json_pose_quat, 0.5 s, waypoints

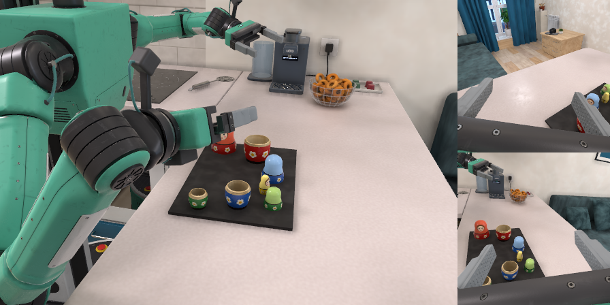R 484 -405 1130, 44 89 -14, 87 -38 31, 110. L 543 193 1134, 79 -58 -21, -62 -76 -23, 110. Camera 561 -927 1336, -10 89 -45, 99 12 2
{"right": {"position": [0.484, -0.405, 1.130], "rotation": [0.252, -0.571, -0.495, -0.604], "gripper": 0.110}, "left": {"position": [0.543, 0.193, 1.134], "rotation": [0.125, 0.705, -0.327, 0.617], "gripper": 0.110}}

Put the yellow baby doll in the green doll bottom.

{"right": {"rotation": [0.252, -0.570, -0.496, -0.604]}, "left": {"position": [0.545, 0.149, 1.119], "rotation": [0.124, 0.722, -0.329, 0.596], "gripper": 0.043}}
